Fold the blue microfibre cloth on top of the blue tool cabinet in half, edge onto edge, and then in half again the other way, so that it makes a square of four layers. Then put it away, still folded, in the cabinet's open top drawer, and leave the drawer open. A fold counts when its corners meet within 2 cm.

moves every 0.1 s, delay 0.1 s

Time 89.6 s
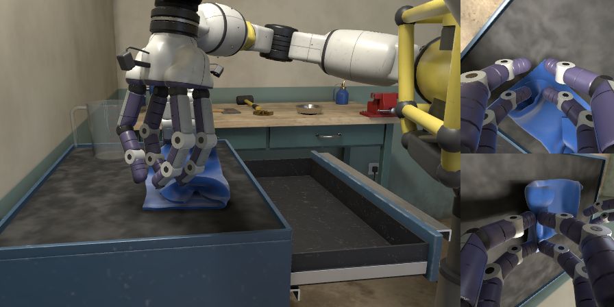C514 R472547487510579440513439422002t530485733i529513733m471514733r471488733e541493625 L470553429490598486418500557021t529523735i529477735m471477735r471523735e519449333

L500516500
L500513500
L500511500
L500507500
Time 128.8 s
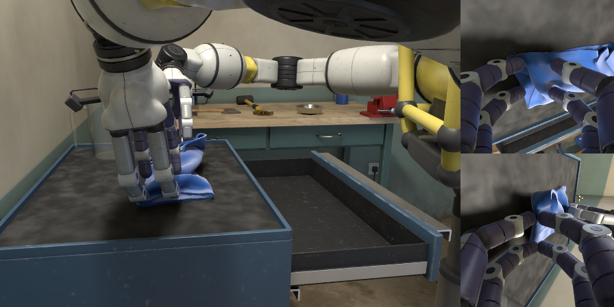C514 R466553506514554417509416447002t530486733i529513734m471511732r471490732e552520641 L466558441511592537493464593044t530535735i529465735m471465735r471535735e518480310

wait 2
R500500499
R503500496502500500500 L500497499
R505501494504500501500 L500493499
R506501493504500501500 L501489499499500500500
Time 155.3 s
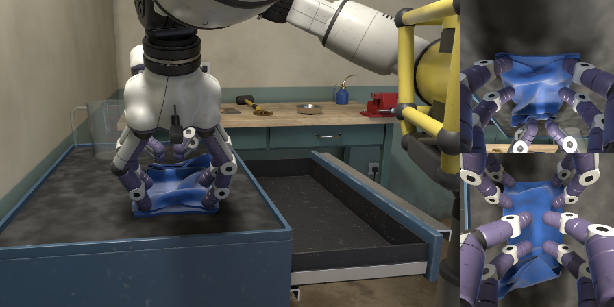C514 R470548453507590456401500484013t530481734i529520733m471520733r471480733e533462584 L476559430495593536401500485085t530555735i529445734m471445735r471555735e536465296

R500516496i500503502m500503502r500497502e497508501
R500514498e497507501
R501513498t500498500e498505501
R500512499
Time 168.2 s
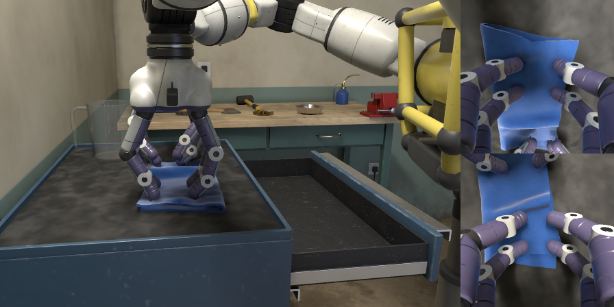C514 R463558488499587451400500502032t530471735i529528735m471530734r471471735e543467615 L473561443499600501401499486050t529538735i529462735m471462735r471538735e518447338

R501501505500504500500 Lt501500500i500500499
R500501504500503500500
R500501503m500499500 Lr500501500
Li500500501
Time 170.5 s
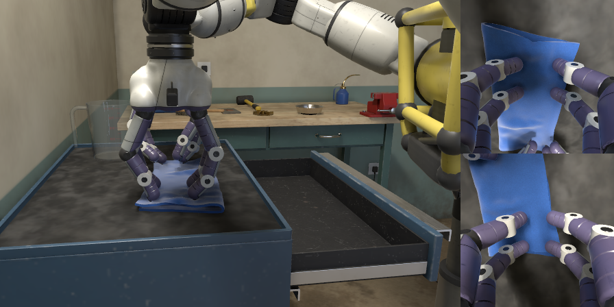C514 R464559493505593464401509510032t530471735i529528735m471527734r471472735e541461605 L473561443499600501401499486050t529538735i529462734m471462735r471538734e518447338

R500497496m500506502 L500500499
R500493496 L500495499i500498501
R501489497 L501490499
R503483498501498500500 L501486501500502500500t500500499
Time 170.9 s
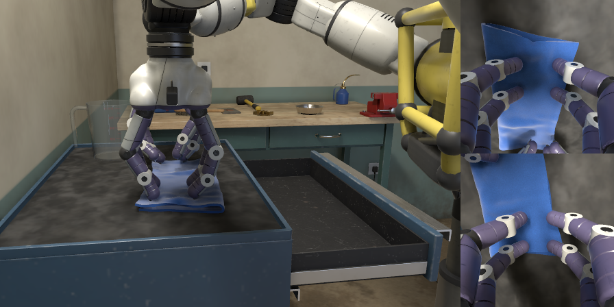C514 R464557492505593465401509510032t530471735i529528735m471532736r471472735e542460605 L473560443499600501401499486051t529538735i529461735m471462735r471539735e519446337

R506479498502497501500m500498499e505487496 L500484503500505500500i500501500r500499500
R510475498503496502500m500496499e508481495 L499484505500509500500m500501500
R515471499504494503500e510478495 L499484506500513500500
R519467500505492503500e512477496 L499483509499518500500
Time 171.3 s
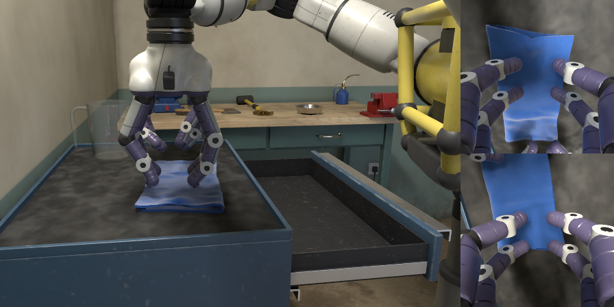C514 R467547492505595468400507506032t530471735i529528735m471530735r471472735e545453603 L473553444499600501400499496051t529538734i529461735m471462735r471538735e520445338

R521465501505491503500e513476497 L500483510499521500500
R522463505504491503500e515477500 L501484512500524500500
R523464510504492502500e517480505 L502486510500525500500
R523466515503493501500e517484510 L502488510500526500500
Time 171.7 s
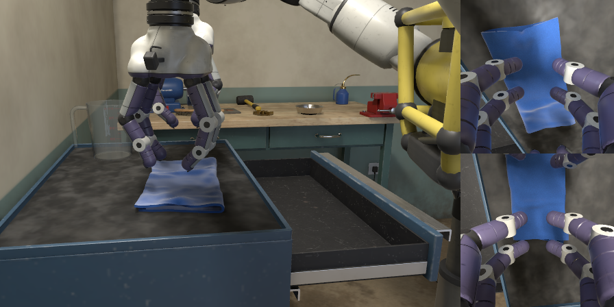C514 R476533493502597474400501494032t530471735i529528735m471529735r471472735e552443604 L473546449499600501404499529051t529538734i529462735m471463735r471538735e518446340

R522469519503493500500e517486513 L501488510500526500500
R523472523503495500500e519488516 L501490510500526500500
R526475525502496500500e521489519 L502492510500525500500
R529477527502498499500e524489522 L502494511500525500500
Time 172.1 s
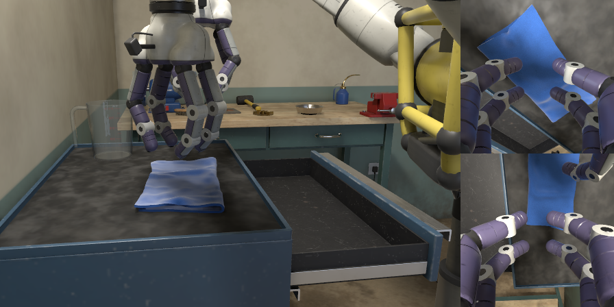C514 R486520502501598478401498485032t530471735i529528735m471529735r471472735e561437612 L474541453500600501423499564051t529538734i529462735m471463735r471538735e516449342

R531478530503499499500e526489523 L501494513500525500500
R535480533r500499500e529490525 L501495513500525500500
R538482534503500498500 L501496513500524500500
R538485536503500498500 L501496513500523500500m500499500
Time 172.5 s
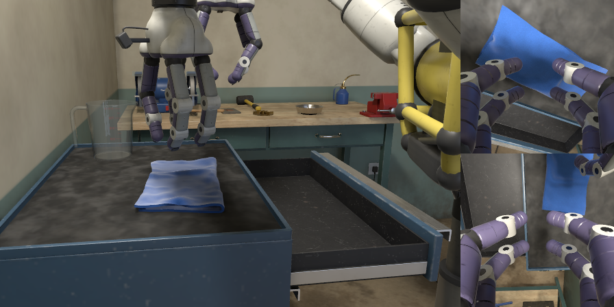C514 R500511514500598481401497484032t530471735i529528735m471529735r471471735e575433624 L474539458500600501452499588051t529538734i529462735m471463735r471538735e513451346

R538487537503500498500e532498528 L500498512500521500500e495503512
R537489537503500498500e532500527 L500498512500519500500
R534491534503500498500e528502524 L500498511500517500500
R526495527e520503518 L499499508500513500500
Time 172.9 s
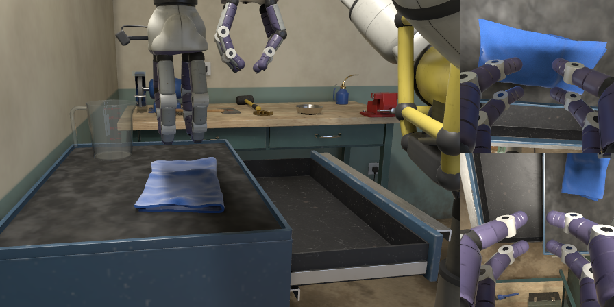C514 R516506530499599484401497484032t530471735i529528735m471529735r471471735e590433637 L475537463501600501482499598051t529538734i529462735m471462735r471538735e510453351

R518498519502500497500e513502511 L499501505500508500500
R509499511 L500500503500504500500
hold
R500500500 L499500500
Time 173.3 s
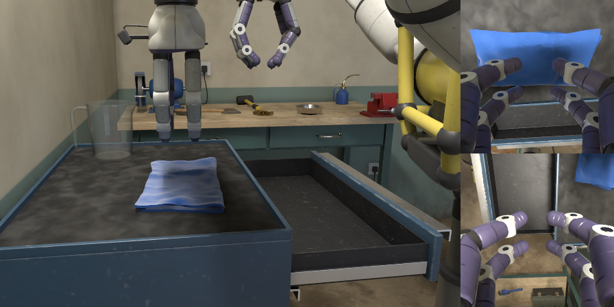C514 R523504537500599485401498484032t530471735i529528735m471529735r471471735e594434641 L474537465501600501493499600051t529538734i529462735m471462735r471538735e510453352

hold
hold
hold
L503505509500500503500t500511500i500490499m500490500r500511499
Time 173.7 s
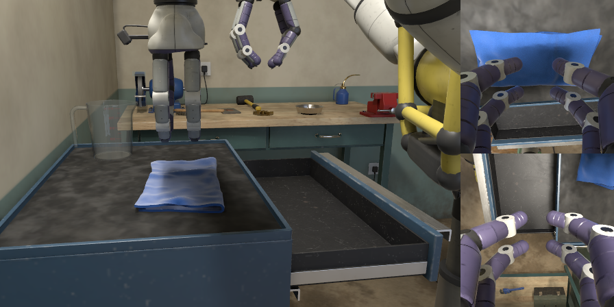C514 R523504537502599486401500484032t530471735i529528735m471529735r471471735e593434641 L474537465501600501493499600051t529538734i529462735m471462735r471538735e510454352

L506510519499500506500t500515500i500486499m500485500r500515499
L510515527499500509500i500487500
L511517528499501511500
L512520524500501512500r500502500
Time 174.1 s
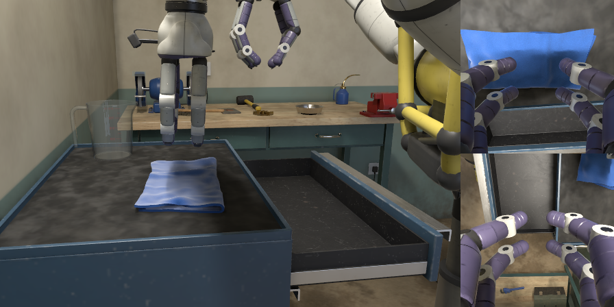C514 R522504537502599486401500484032t530471735i529528735m471529735r471471735e593434641 L477542473492600500493500600078t529552734i529449735m471448735r471552734e509451360

L512521521500501512500
L511520516500501510500
L511520511501501507500e502495511
L508518505
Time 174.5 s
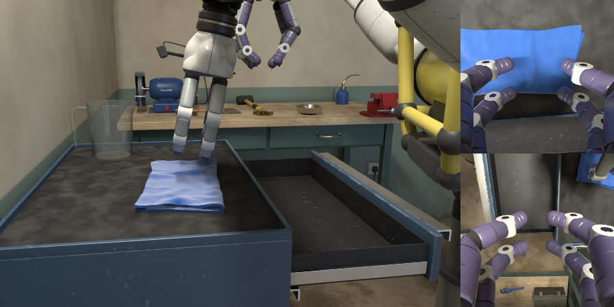C514 R523504537502599486401500484032t530471735i529528735m471529735r471471735e593434641 L480550482476597498494500600080t529553734i529447735m471447735r471553734e510448368

L506517501
L504514500
L504510500
L506506500
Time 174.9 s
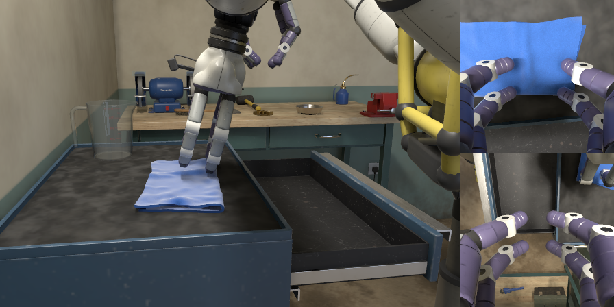C514 R522504537502599486401500484032t530471735i529528735m471529735r471471735e593434641 L483557482475597499494499600080t529553734i529447735m471447735r471553734e509450368

L506504500500500500500
L505503500
L505502501
L505502501
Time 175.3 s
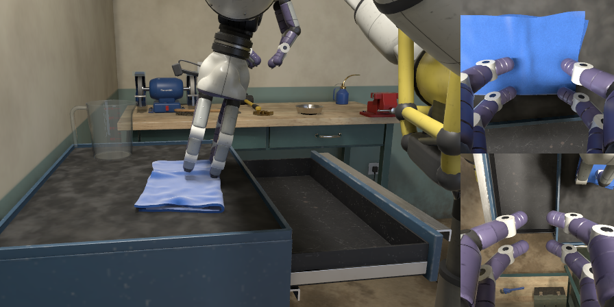C514 R522504537502599486401500484032t530471735i529528735m471529735r471471735e593434641 L485559482475597499494499600080t529553734i529447735m471447735r471553734e509450368

L505502500
L505502500
L505502500
hold
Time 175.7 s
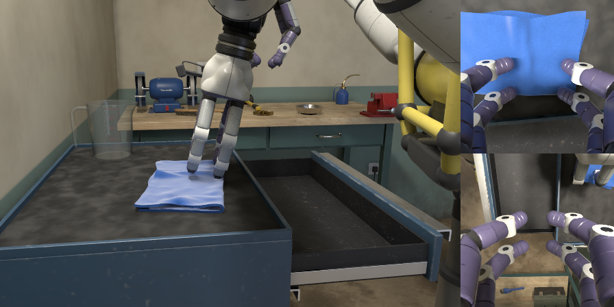C514 R522504537502599486401500484032t530471735i529528735m471529735r471471735e593434641 L487559483475597499494499600080t529553734i529447735m471447735r471553734e509449369

hold
Lr500501501
hold
L500500500
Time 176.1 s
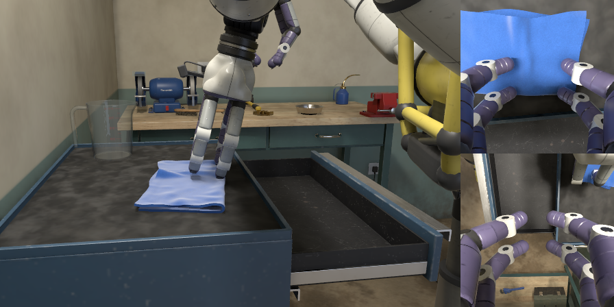C514 R523504537502599486401500484032t530471735i529528735m471529735r471471735e593434641 L488559483475597499494499600080t529553734i529447735m471447734r471553735e509449369

L500496500
L500491500t500494500i500506500m500506500r500494500
L498487499t500488500i500512500m500512500r500487500
L496486497500500498500t500488500i500512500m500512500r500487500
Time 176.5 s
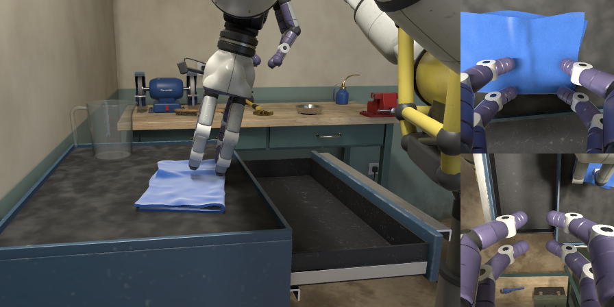C514 R523504537502599486401500484032t530471735i529528735m471529735r471471735e593434641 L487556482475597499494499600069t529547734i529453735m471453735r471548735e510448368

L492485493500500496500t500499500i500502499m500502500r500497499e502498490
L488483488500500494500t500495499i500508498m500507498r500493498
L484479483501500492500t500498499i500503499m500503499r500496499
L482477479501500490500t500493499i500509499m500509499r500490499
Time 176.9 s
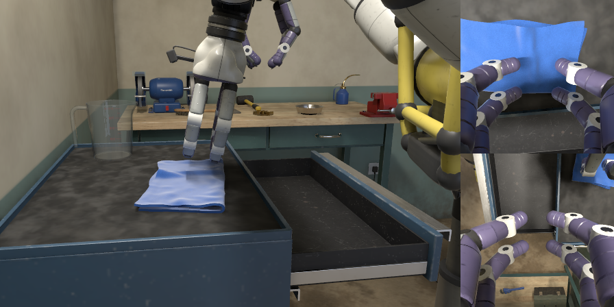C514 R523504537502599486401500484032t530471735i529528735m471529735r471471735e593434641 L483548478482598500495499600052t529539734i529462733m471461733r471538734e510449361

L482475475500501489500t500492498i500512497m500512497r500487497
L484476475500501489500t500500501i500500501m500500501r500499500
L488481478500501491500t500502502r500506502
L492487483499500494500
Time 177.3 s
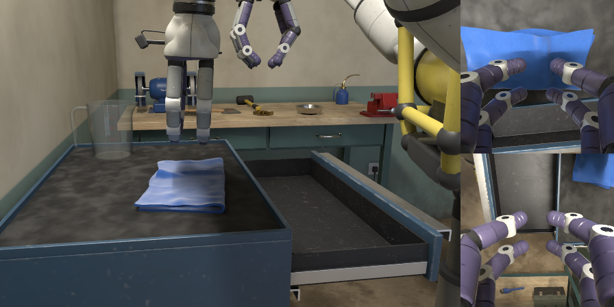C514 R523504537502599486401499484032t530471735i529528735m471529735r471471735e593434641 L478539468498600502496498600046t529537734i529465734m471465734r471534733e510453352

L496495492499500497500i500497501
L499498498
hold
hold
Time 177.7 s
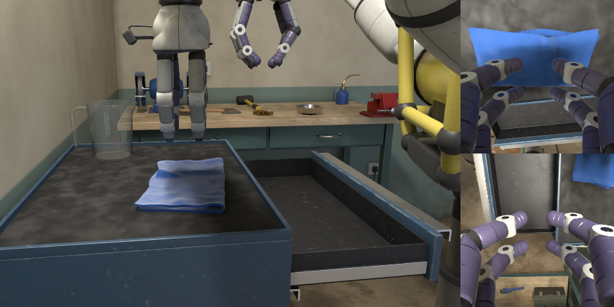C514 R522504537502599486401500484032t530471735i529528735m471529735r471471735e593434641 L477537466501600502496498600049t529538735i529463735m471463734r471538735e510454351

R492504493t500505500i500495500m500494500r500505500 L497500499499500500500
R483508486499501500500 L493500498499499499500
R472514477498502499500t500505500i500495500r500505500 L489501496e500500502
R465517473497502499500t500503499i500496499m500496499r500504499e471501479 L487502495500499498500e499501500
